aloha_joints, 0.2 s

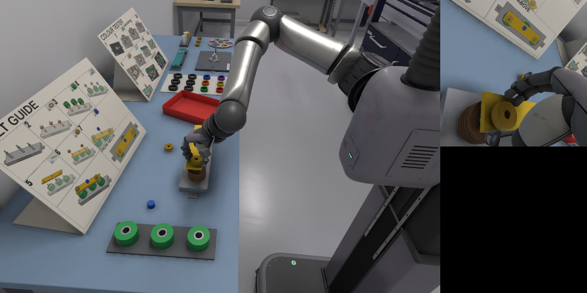R joints 110 32 58 118 62 83 -56, 472 -76 888, 0 0 -100, 83 -56 0, 42, tips 12 12 104, 20 66 105, 6 67 106, -8 34 55. Torso joints 744. Base. Camera 374 466 1396, 5 -77 -64, -100 -9 3
[1.924, 0.560, 1.015, 2.066, 1.090, 1.444, -0.975, 0.52, 0.012, 0.012, 0.104, 0.020, 0.066, 0.105, 0.006, 0.067, 0.106, -0.008, 0.034, 0.055, 0.744, 0.000, 0.000, 0.000]

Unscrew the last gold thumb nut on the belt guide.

[1.923, 0.560, 1.015, 2.068, 1.088, 1.444, -0.973, 0.26, 0.012, 0.024, 0.104, 0.020, 0.054, 0.105, 0.006, 0.054, 0.105, -0.008, 0.034, 0.055, 0.744, 0.000, 0.000, 0.000]
